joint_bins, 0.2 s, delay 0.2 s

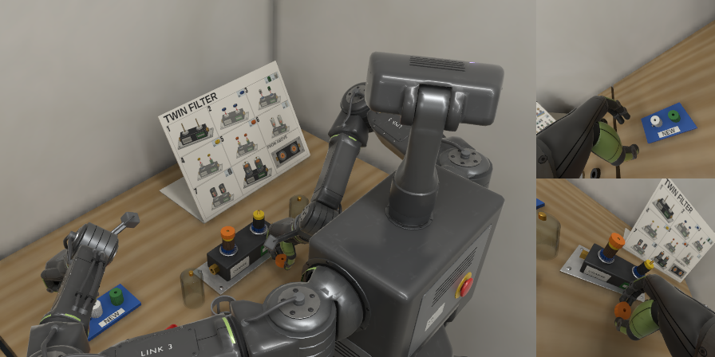R joints 87 26 -121 133 -144 94 -47, 353 -98 880, 1 0 -100, 96 -27 0, 26, tips 15 26 124, 24 66 124, 6 67 125, -10 43 56, -22 42 51. L joints 87 63 -95 108 53 -64 65, 527 305 970, 0 0 -100, -99 -17 0, 47, tips 15 -16 124, 24 -78 125, 6 -77 125, -10 -40 66, -22 -39 60. Torso joints 455. Base. Camera -261 610 1862, 53 -57 -62, -73 -69 1

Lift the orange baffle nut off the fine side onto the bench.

118 123 127 118 127 132 139 29 128 128 128 128 128 128 128 128 128 128 128 128 128 128 128 128 128 128 128 128 128 128 125 128 128 128 128 128 128 128 128 128 128 128 128 128 128 128 128 128 128 128
